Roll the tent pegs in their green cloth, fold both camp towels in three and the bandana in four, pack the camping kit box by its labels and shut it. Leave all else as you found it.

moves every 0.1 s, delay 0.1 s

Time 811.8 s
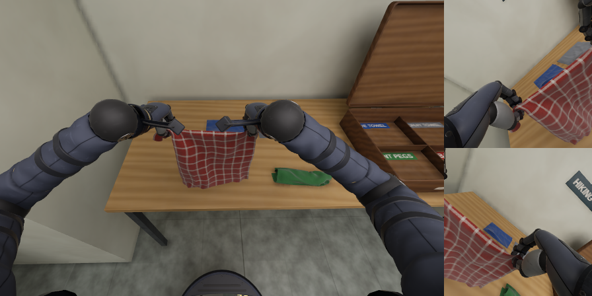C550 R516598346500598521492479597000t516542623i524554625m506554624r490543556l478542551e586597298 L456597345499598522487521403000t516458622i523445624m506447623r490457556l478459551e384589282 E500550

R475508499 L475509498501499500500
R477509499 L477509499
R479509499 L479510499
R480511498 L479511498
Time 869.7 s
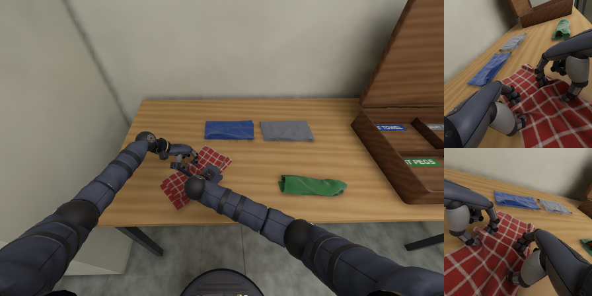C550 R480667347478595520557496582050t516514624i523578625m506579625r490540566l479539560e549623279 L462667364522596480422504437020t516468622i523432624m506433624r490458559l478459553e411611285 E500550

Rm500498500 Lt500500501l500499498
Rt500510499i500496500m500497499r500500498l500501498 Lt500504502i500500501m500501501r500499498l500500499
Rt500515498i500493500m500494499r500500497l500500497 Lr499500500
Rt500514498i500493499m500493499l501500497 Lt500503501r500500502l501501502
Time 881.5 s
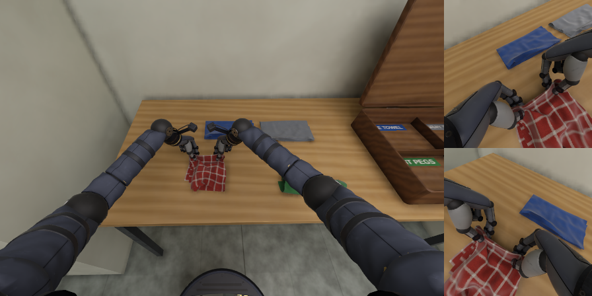C550 R493661372471589464484533593001t516539624i524554625m506555625r489542557l478541553e558603301 L468661371530589465487467406000t516459623i524445625m505445625r489457556l478458551e418608292 E500550

R500509520496501500500t500506498i499496499m500497499l501500499 L499510520495500500500
R500506511497500500500t500508497m500496498r500501499 L500505511
Rt500509497i499494498m500495498l500501499 L500501503
Rt500508497i499495498m500496498r500501499
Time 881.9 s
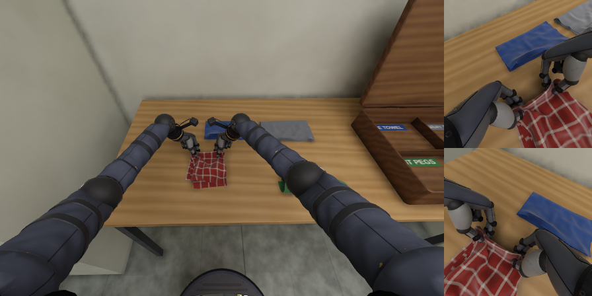C550 R493663377471586459484538591000t516539624i524554625m506555625r490543557l478541552e549597305 L468663376530587460487463408000t516459623i524445625m505445625r489457556l478458551e425604297 E500550

Rt500504499i499497499m500498499
hold
Rr500499501l501499501
hold
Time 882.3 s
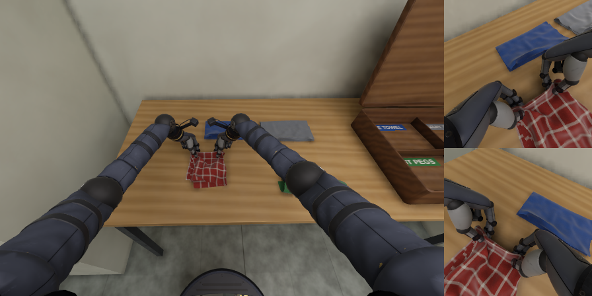C550 R493663377471587460484537591001t516539624i523554625m507555625r490543557l478542551e549597305 L468663377530587461487463408000t516459623i524445625m505445625r489457556l478458551e425604297 E500550

E498500
E484497
E458491
E426484
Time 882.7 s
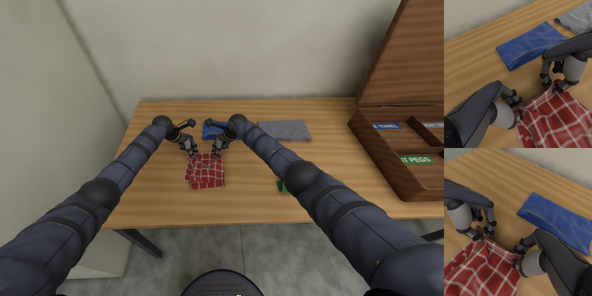C549 R484664376474587458478537590001t516539624i523554625m507555625r490542557l479541552e544597308 L459663374533587463493463407000t516459623i524445625m505445625r489457556l478458551e421604293 E496549

E394477
E370472
E355469
E352468
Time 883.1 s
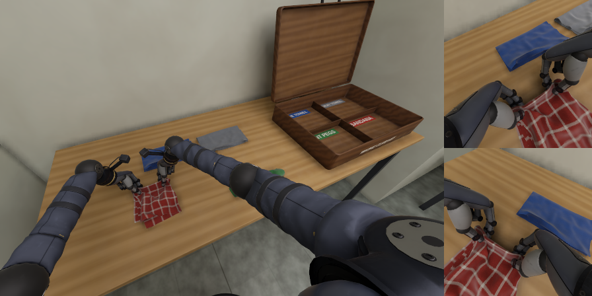C543 R414666349498587450437537568001t516539624i523554625m507555625r490542557l479541552e500600319 L393666335547587484540463416000t516459623i524445625m505445625r489457556l478458551e400606245 E467543

E361470
E381474
E410481
E445488
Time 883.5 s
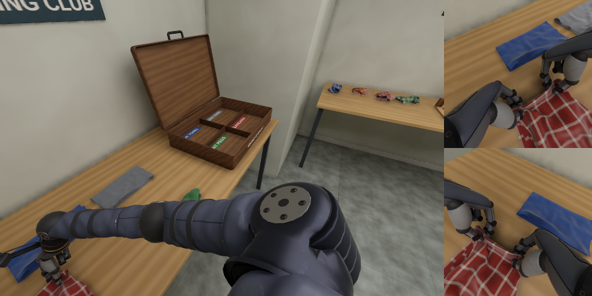C536 R364668286524587456411537525001t516539624i523554625m507555625r490542557l479541552e453602306 L354668264548587511578463449000t516459623i524445625m505445625r489457556l478458551e406609190 E435536

hold
hold
hold
hold
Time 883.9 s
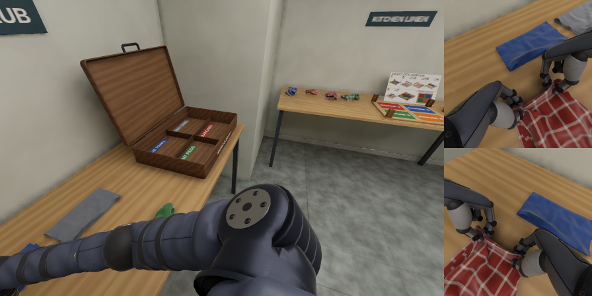C535 R359669273528587459409537517001t516539624i523554625m507555625r490542557l479541552e446603301 L351669250547587515582463457000t516459623i524445625m505445625r489457556l478458551e410609182 E430535

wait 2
E501501
E513502
E538506
E571510
E603515
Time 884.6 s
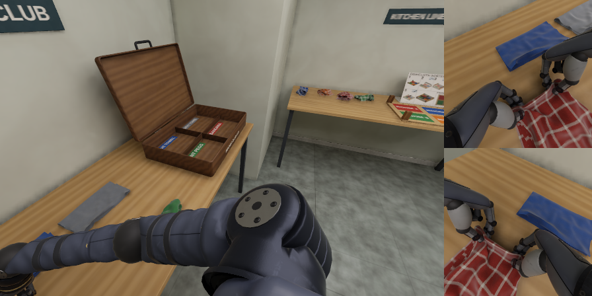C536 R366668291522587456412537529001t516539624i523554625m507555625r490542557l479541552e456602308 L355668270549587509576463446000t516459623i524445625m505445625r489457556l478458551e405609194 E438536

E629518
E644521
E648521
E641520
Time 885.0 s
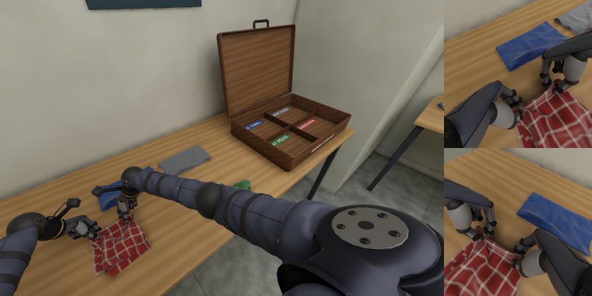C541 R424667355494587451443537573001t516539624i523554625m507555625r490542557l479541552e508600318 L403666343545587480533463413000t516459623i524445625m505445625r489457556l478458551e402607253 E472541

E622517
E594513
E558509
hold
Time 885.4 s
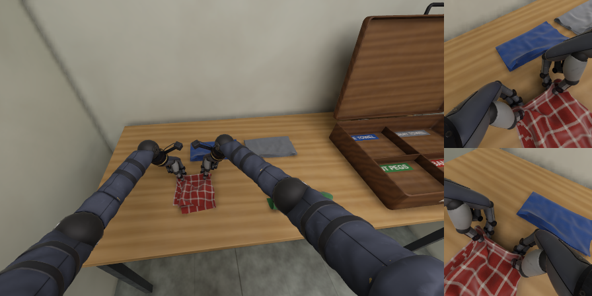C545 R487665376473587459481537591001t516539624i523554625m507555625r490542557l479541552e546599306 L463665374532587462491463408000t516459623i524445625m505445625r489457556l478458551e422606294 E498545

hold
hold
hold
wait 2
R501493496503500500500 L501493496503500500500
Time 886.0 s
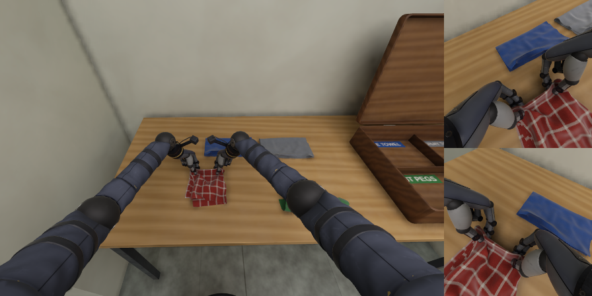C545 R493665376471587460484537591001t516539624i523554625m507555625r490542557l479541552e549599304 L468665376530587461487463408000t516459623i524445625m505445625r489457556l478458551e425606297 E500545

R501487492506500500500 L501487491506500500500
R501485488507500500500t500505498m499497499 L501485488507500500500
R501484487507500500500 L502484487506500500500
R502484486506500501500 L503483486505500500500
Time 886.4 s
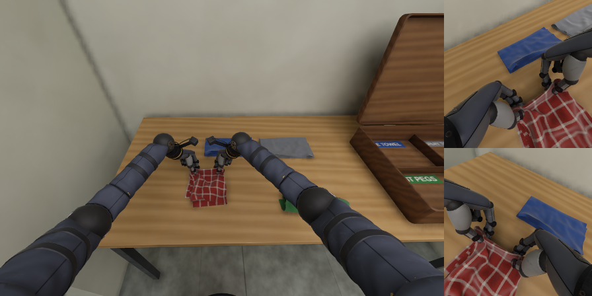C545 R493660373471590468484529594001t516539624i523554625m506555625r490542557l479541552e560605300 L469660372530590469488471405000t516459623i524445625m505445625r489457556l478458551e417610290 E500545

R503484485505500501500t500507498i499496499 L503484486505500500500
R503483484505500500500t500509497i499495498m500496498r500501499l500501499 L503484485505500500500
R503482484505500500500t500507498i500496499m500497499e520503493 L503483484505500500500
R503483484505500500500t500506499i500497499m500498499 L503482483505500500500
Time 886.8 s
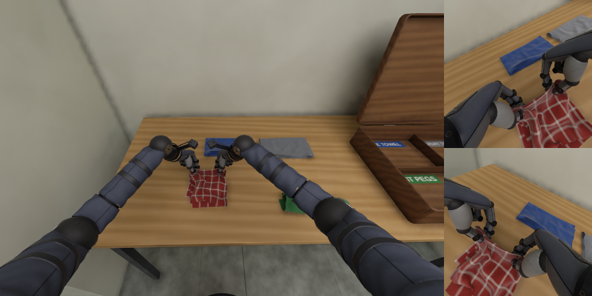C545 R494652366471593476485520597000t515539624i523554625m506555625r490543557l478542552e570608295 L470653366530592476488479403000t516459623i524445625m505445625r489457556l478458551e411612284 E500545

R504483484504499500500t500507498i499496499m500497499 L504483484505500500500
R504483486504499500500t500505499i499497499 L505483486504500499500e489500492
R505483488503499500500r500500501l501499501 L505483487503499499500
R506484489503499500500 L506483488503499500500
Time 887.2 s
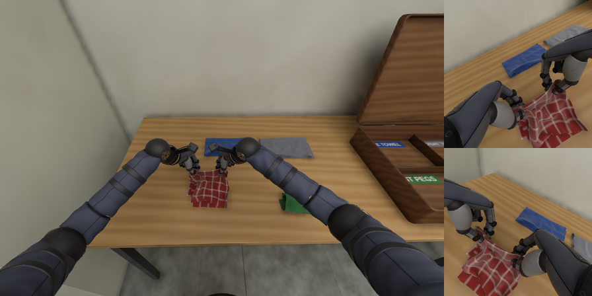C545 R496645360471594482484513598001t516539624i523554626m506555625r490543557l478542551e576609293 L472645360530594483488486402000t516459623i524445625m505445625r489457556l478458551e406613280 E500545

R506483489503498501500t500506498i499496499r500499501 L506483488503499501500
R506483489503498501500 L506483488503499500500
R506483489503499500500 L506483487503499500500
R506483489503499500500 L506483487503499500500
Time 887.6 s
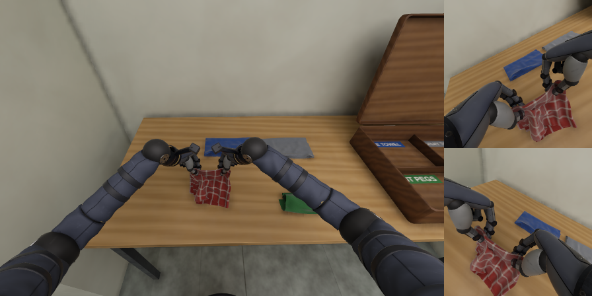C545 R499638356470595487482508598000t516539624i523554626m506555625r490542558l479541552e582609291 L474638355530595489490491401000t516459623i524445625m505445625r489457556l478458551e405613278 E500545

R506482489503498500500 L506483488503499500500
R509482492502498500500 L509482491503499500500
R512481495502498500500 L513481494502498500500
R514480497501498500500 L515480495501498500500
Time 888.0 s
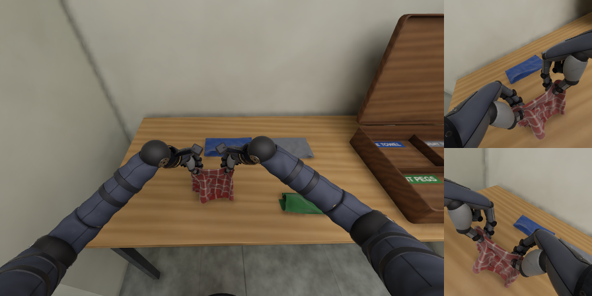C545 R502630352471595490480504598000t516539624i523554626m506555625r490542558l479541552e587607290 L478630350530595494492496400000t516459623i524445625m505445625r489457556l478458551e406613279 E500545

R515480498501498500500 L515480495501498500500
R514480497502497500500 L515480495501498501500
R514480496502497500500 L514480494502498501500
R514480496501498500500 L514480494502498500500
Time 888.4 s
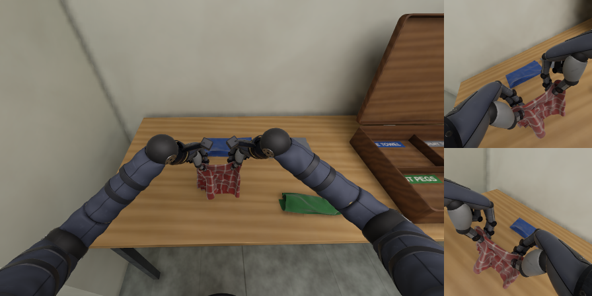C545 R509621350471595492476501597000t516539624i523553626m506555625r490542558l479541552e593603289 L484621348530595497496498400000t516459623i524445625m505445625r489457556l478458551e411613284 E500545

R514480497501498500500 L514480495501498500500
R515480499501497500500e514487500 L515480496501498500500
R516480500500497500500e514486501 L516480497500497500500
R516480500500497500500 L517480497500497500500
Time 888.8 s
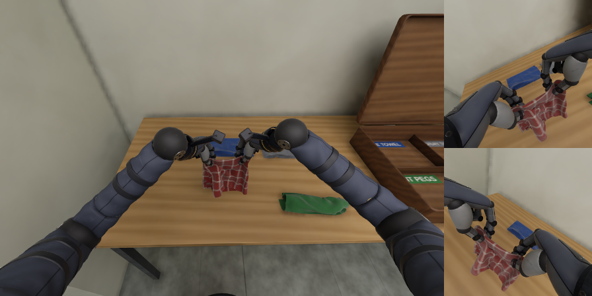C545 R515612350471595492473500596000t516539624i523554626m506555625r490542558l479541552e599598289 L491612346530595500499500400000t516459623i524445625m505445625r489457556l478458551e418611290 E500545

R515480500500497500500 L516480497500497500500
R515480500500497500500 L516480497500497500500
R515480499500497500500 L516480497500497500500e518488516
R516480499500497500500 L516480497500498500500e513482518
